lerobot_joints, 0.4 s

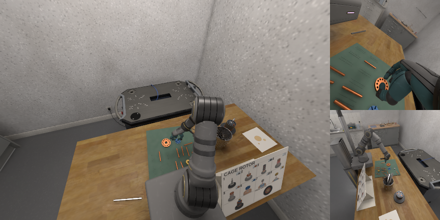R joints 22 31 -7 118 -133 -57 46, 365 -57 135, -12 3 -99, 29 96 -1, 5, tips 15 27 90, 15 52 91, 6 37 62. Torso joints 592. Base. Camera 17 134 817, 67 -21 -71, -30 -95 0
{"j1.pos": 22.2, "j2.pos": 31.3, "j3.pos": -6.7, "j4.pos": 118.0, "j5.pos": -133.4, "j6.pos": -57.0, "j7.pos": 45.5, "grip.pos": 6, "thumb_x.pos": 15.1, "thumb_y.pos": 27.1, "thumb_z.pos": 90.1, "index_x.pos": 15.0, "index_y.pos": 52.2, "index_z.pos": 91.4, "middle_x.pos": 5.7, "middle_y.pos": 36.8, "middle_z.pos": 62.1, "t1.pos": 592.2, "forward.pos": 0.0, "left.pos": 0.0, "turn_left.pos": 0.0}

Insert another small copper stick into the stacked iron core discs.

{"j1.pos": 10.2, "j2.pos": 52.4, "j3.pos": -1.4, "j4.pos": 100.9, "j5.pos": -133.8, "j6.pos": -61.2, "j7.pos": 59.7, "grip.pos": 6, "thumb_x.pos": 15.0, "thumb_y.pos": 27.1, "thumb_z.pos": 90.1, "index_x.pos": 15.0, "index_y.pos": 52.3, "index_z.pos": 91.4, "middle_x.pos": 5.7, "middle_y.pos": 36.8, "middle_z.pos": 62.2, "t1.pos": 592.2, "forward.pos": 0.0, "left.pos": 0.0, "turn_left.pos": 0.0}
